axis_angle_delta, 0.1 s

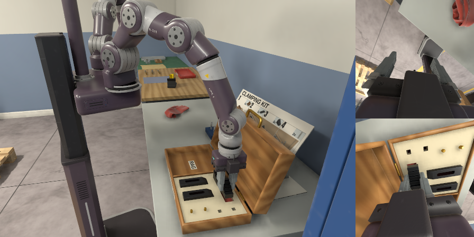R 279 -539 80, 0 1 -100, -96 27 0, 28. L 244 411 254, 0 1 -100, 18 -98 -1, 94. Base. Camera -110 -999 572, 39 83 -40, 90 -44 -1

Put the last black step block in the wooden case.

right position: 0.1 0.1 -0.1; rotation: 0.14 0.15 -0.98 0.3; gripper: 1.7
left position: 0.0 0.0 0.0
base: 0.0 0.0 0.0
